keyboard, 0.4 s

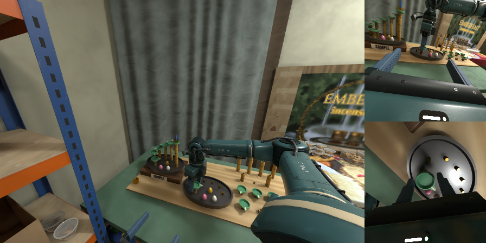R 62 464 458, 0 100 0, 65 0 76, 54. L -70 421 251, 54 -7 84, 84 0 -54, 110. Base. Head -38 18. Camera 532, 0 31 95, 100 0 0

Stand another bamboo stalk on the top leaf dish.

R> d2 r20 w1
